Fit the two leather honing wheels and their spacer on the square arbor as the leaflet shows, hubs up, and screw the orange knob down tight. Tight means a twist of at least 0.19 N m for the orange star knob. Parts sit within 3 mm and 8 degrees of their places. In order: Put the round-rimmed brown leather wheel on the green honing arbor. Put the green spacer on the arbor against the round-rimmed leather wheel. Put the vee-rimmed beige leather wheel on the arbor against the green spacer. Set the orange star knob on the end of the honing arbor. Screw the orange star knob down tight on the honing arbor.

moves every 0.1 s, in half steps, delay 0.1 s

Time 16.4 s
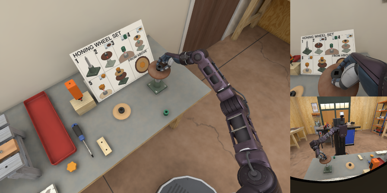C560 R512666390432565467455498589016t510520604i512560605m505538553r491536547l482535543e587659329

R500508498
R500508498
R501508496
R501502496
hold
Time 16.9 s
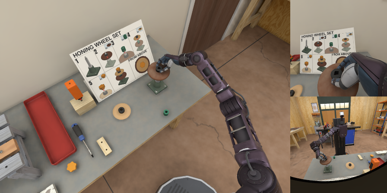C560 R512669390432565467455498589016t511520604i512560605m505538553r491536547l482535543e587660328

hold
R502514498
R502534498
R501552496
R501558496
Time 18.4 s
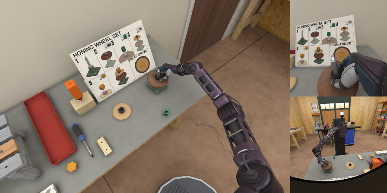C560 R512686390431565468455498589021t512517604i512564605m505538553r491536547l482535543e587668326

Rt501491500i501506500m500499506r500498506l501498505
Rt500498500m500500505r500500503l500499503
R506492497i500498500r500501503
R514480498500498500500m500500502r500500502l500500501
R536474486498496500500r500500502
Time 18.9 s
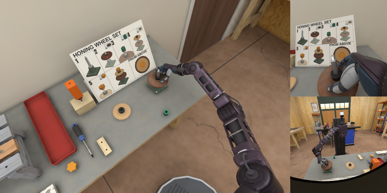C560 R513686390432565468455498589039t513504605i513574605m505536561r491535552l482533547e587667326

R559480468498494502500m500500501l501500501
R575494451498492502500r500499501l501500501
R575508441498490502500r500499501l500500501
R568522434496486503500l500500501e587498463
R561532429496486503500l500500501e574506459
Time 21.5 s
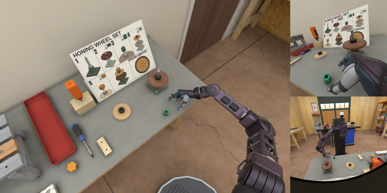C560 R532696353440559446434500575038t512504605i512574605m505536562r492534555l482533550e617675308

R472516476502502498500
R466524469t500504500i500495500
R469528473504504497500t500503500i500495500
R474528478t500503500
R479524481t500504500e498506498
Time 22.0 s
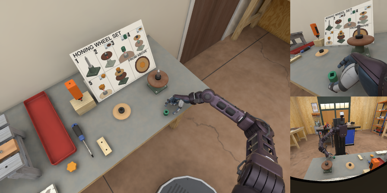C560 R526702347440561448435500576030t513509605i512567605m505536562r492534555l482533550e617677307

R484518487t500501500i500498500e498504500
R488514490t501507499i501491499m500500499r500500499l500500499e498506498
Rt500502500i500497500m500501500r500499500l501500500e496506499
R497502496i500502500m500500501r500500501l500500501
Rm500500501r500500501
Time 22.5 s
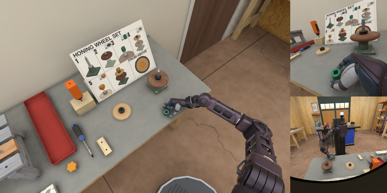C560 R523705345439561449435500576022t513514604i513561605m505537562r492534555l482533549e616679307

Rt500505500i500495500
Ri500495500
Rt500505500i500495500
Rt500505500i500495500
Ri500495500
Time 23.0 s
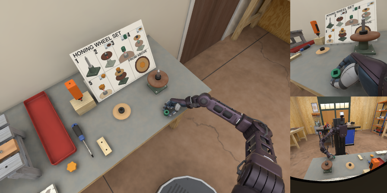C560 R523705345439561449435500576016t513519605i513559605m505537563r492534556l482533550e616679307

Rt500502500i500497500
Rt500511497i501489497m500500499r500500499l501500499
Rt502523492i503477491m500500497r500500497l501500498
Rt503532487i505470486
Rm500500497l501500498
Rt503531487i506469485m500500497r500500498l500500498
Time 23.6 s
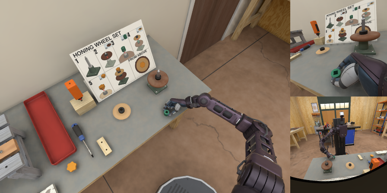C560 R523705345439561449435500576012t513522604i512556605m505537560r492534553l482533549e616679307

R498498500r500500498
R495490509500502498500m500500497r500500498l500500498
R494476523500504498500
R491456544500508500500m500500497r500500498l500501498
R488438561500512500500
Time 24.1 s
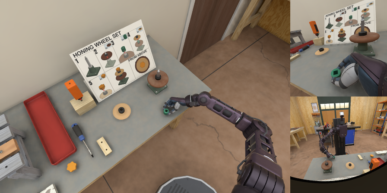C560 R523704347439561449436501577012t513522604i513556605m505537556r492534551l482533546e615678308

R489428565500516500500
R491424564502518500500t504531487m500501498r500501498l500501498
R492422562502520500500
R494422562500522500500
R494422560500524500500
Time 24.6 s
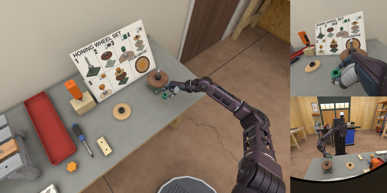C560 R520686363433561458447501585012t513522604i513556605m505538553r492534548l482535543e611669317

R492422560500526500500r500501499
R490428561502528500500
R486436563502528500500
R480454560500526500500
R474472553500522502500
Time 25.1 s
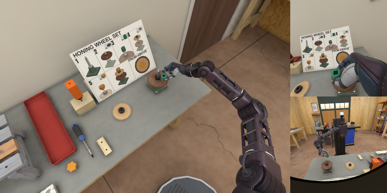C560 R518668380426561473467501594012t513522604i513556605m505538552r492535547l482535543e605660324

R476490538502514502500
R482500525502508500500
R488504512
R495502505
hold
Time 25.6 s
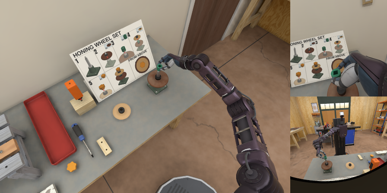C560 R513665390423561482478501598012t513522604i513556605m505538552r492535547l482535543e595660327

hold
R499498496500502500500
hold
hold
hold
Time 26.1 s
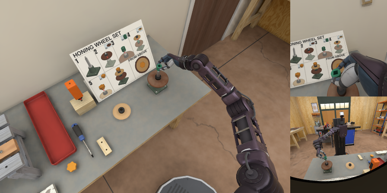C560 R512665390423561483479501598012t513522604i513556605m505538552r492535547l482535543e595660327

R500500498
R498504498
R498508498
R498510498500498500500
R500510498
R500510498
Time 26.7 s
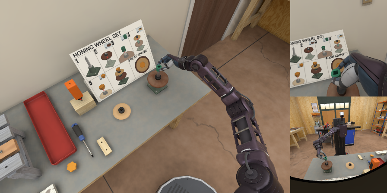C560 R512667390423561482478501598012t513522604i513556605m505538552r492535547l482535543e594661327

R500510498
R500508498
R500508498
R500510498
R500510498
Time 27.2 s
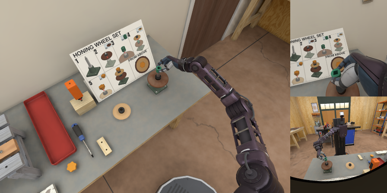C560 R512669390423561482478501598012t513522604i513556605m505538552r492535547l482535543e594662326

R500510498
R500508498
hold
hold
hold
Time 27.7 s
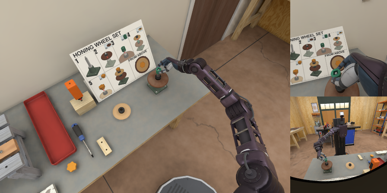C560 R512672390423561482478501598012t513522604i513556605m505538552r492535547l482535543e594663326

hold
hold
R499496496
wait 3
R500512498
R500524498
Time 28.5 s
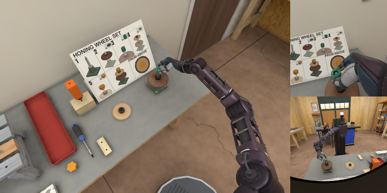C560 R512672390423561482478501598012t513522604i513556605m505538552r492535547l482535543e595663326

R499534496
R499534496
R500528498
R500522498t504524491i504476490r500501500
R499512496t501509498i501491498r500501500
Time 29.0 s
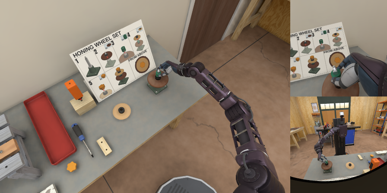C560 R512679390423561482478501598012t513522604i513556605m505538552r492535547l482535543e595666325

R499506496t500499500i501501500r500499500
Rt500497500i501503500r500499500
Rt500495500i501504500
Rt500483500i500516500m500499504r500500503l500500502
Rm500500505r500499503l500499503
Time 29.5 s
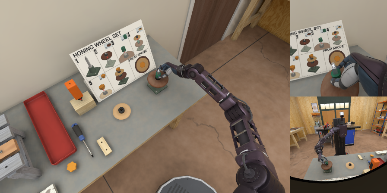C560 R512681390423561482478501598017t513519604i513560605m505538552r492535547l482535543e595667324

Rt500490500m500500505r500499506l501498505
Ri500503500m500500505l500499503
Rm500500504l500500502
R502488498m500499504r500500502l500500501
R502472498l500500501
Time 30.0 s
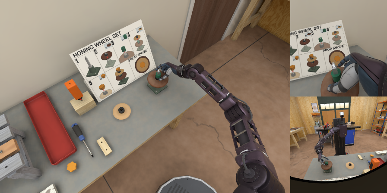C560 R512681390423561482478501598038t513505605i513574606m505537560r492534553l482533548e595667324

R495450485m500500501r500500502l501499502
R486430464500496502500
R468436441500492502500
R449464425500486500500
R434500420500484500500
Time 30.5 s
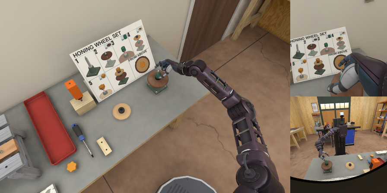C560 R509669384423560480476500597038t513505605i513574606m505537562r492534556l483532550e597663325

R428526421498482502500
R427544429498482502500
R426556435498480502500
R428562443500482502500
R427570449500484502500
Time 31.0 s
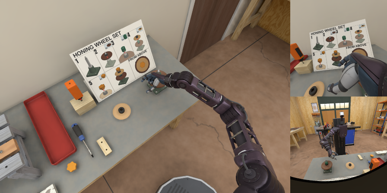C560 R492676365426560468461501592038t513505605i513574606m505537562r492534556l483532550e589670324

R430572457500486500500
R433572463500488500500
R442564471500490500500
R458550481
R474530488500498502500
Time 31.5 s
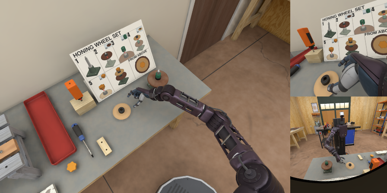C560 R475694354430559459450501587038t513505605i513574606m505537562r492534556l483532550e576680319

R487516492
hold
hold
hold
hold
hold
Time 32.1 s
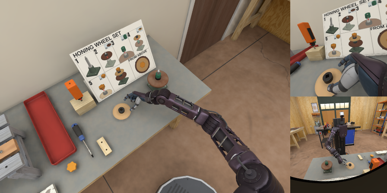C560 R471698353430559459449500586038t513505605i513574606m505537562r492534556l483532550e572682318

hold
R484506489502500498500t500504500i500497500
R468516479502502498500
R459524474t500504500i500497500
R466528477502502498500t500504500i500497500
R475524482i500496500
R482518487i500497500
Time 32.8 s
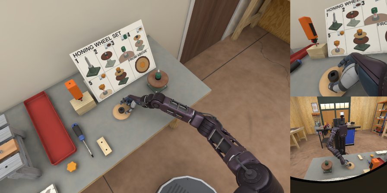C560 R465703349431560460450500587032t513509605i513571606m505537562r492534556l483532550e567684315

Rt500512499i500488499m500500498r500500498l500501499
Rt500504500i500495500m500499500r500500499l500501500
Rt500498500i500502500m500500501
Rt500499500i500499500r500500501l500500501
Rt501513498i501486497m500500499r499500500l500500499
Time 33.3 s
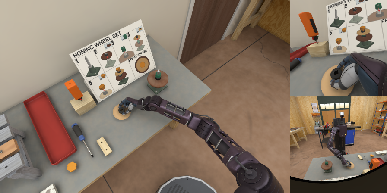C560 R462705347431560460450500587022t513515604i513563606m505536562r492534555l482533550e564685314

Rt502526493i503473492m500500497r500500498l500500498
Rt499500500i499500500m500500501r500500501l500499500
Rt500512498i501489498m499500500r500500499
Rt502524493i503477492m500500498r500500498l500500498
Rt503532488i505469487l501500498
Rm500500497r500500498
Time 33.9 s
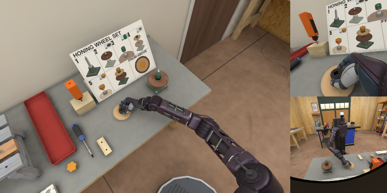C560 R462705347431560460450500587017t513518604i513559605m505536561r492534554l482533549e565685314

Rt503532488i505469487m500500497r500500498l501501498
Rr500500498l500500498
Rm500500497r500500498l500500498
hold
Rm500500498r500500498l500501498
R500498500
R509488507m500501498r500501498e510490511
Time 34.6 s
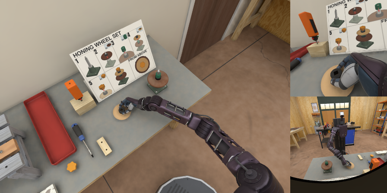C560 R462705347431560460450500587016t513519604i513559605m505537555r492534549l482533544e565685314

R521476517e521482517
R540454534500502500500
R552436546
R560424553500504500500t504532488r499501499l500501499
R559422549500506500500
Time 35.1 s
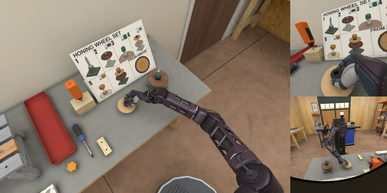C560 R471695355431561461451501587016t512519604i513559605m505538553r492534548l482534544e570680319

R559420549500510500500
R559422549500512500500
R561424549500516500500
R563426550500520500500
R565432550500522500500
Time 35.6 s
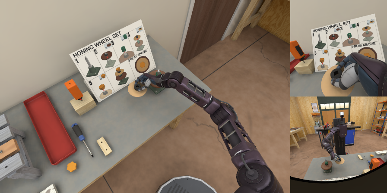C560 R486676369427560469461501592017t512519604i513559605m505538553r491535547l482535543e580671325

R570438553500526500500
R574448553500530500500t505532487r500501500
R576462552502530500500
R570480545502526500500
R559494539500522500500
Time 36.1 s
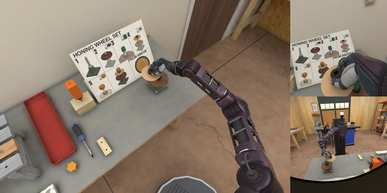C560 R504664384421560487484500599016t513519604i513559605m505538553r491536547l482535543e591663327

R543502527500514500500
R529506517500508500500
R515504508500504500500
hold
hold
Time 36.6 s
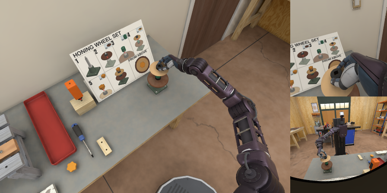C560 R512664389420560495494501600016t513519604i513559605m505538553r491536547l482535543e597661326

R500500498
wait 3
R498500498500502500500
R498504498500504498500
R498508498502506498500
R498510498
R498510498
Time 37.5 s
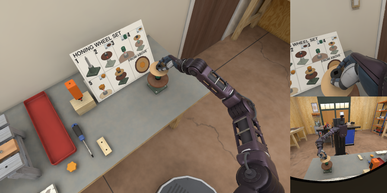C560 R512666390421561497496501600016t513519604i513559605m505538553r491536547l482535543e596662326

R500510498
R500510498
R500508498
R500510498
R499510496
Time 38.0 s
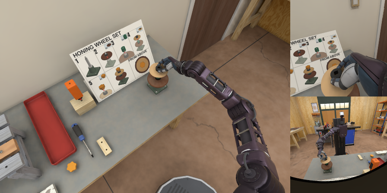C560 R512668390421561497497500600016t513519604i513559605m505538553r491536547l482535543e596663325

R499510496
R500508498
R500508498
hold
hold
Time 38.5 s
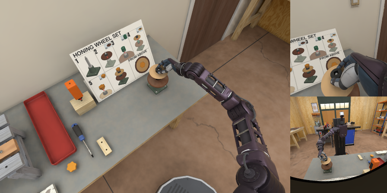C560 R512671390421561497497500600016t513519604i513559605m505538553r491536547l482535543e597664325

hold
R502510498e506498499
R502520498t504524492i503476491e506500499
R500518498t501509498i501491498
Rt499499500i500501500
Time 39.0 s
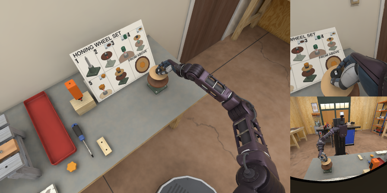C560 R512674390421561497497500600016t513519604i513559605m505538553r491536547l482535543e598664324

R500502498t499497500i500503500
Rt499496500i500505500
R500500498t499484499i500516500m500499504r500500501l500500502
Rt500487500i500512500m500499506r500498505l500499503
Rt500491500i500506500m500499506r500499504l501498505
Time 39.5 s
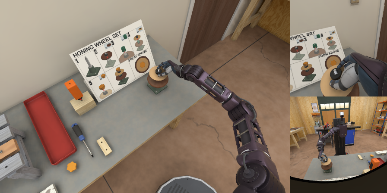C560 R512675390421561497497500600027t513512604i513567606m505537554r491536547l482535543e598665324

Rt500499500m500500505l500499503
R497490494m500500504r500498503l500500503
R492478487500498500500r500498503l500500501
R478468467l500500501
R455468439500496500500r500500501l500500501
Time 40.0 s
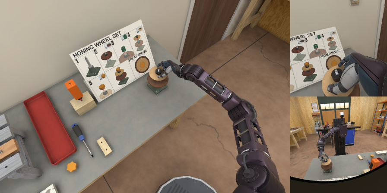C560 R512673389421561497496500600038t513504604i513573606m505536562r492533553l482533548e597664325

R437476417500496500500r500501501
R432488412498494500500
R430498410498494502500r500501501
R431502412500492502500
R431506412500492500500
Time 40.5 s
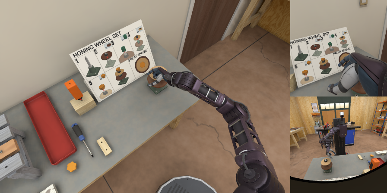C560 R498669370421561494493501600038t513505604i513573606m505536562r492534555l482533549e592669324

R431508412500492500500
R429512413500492500500
R429514413500490500500e443528487
R431514414500490502500e443524485
R431516412500490502500e440526480
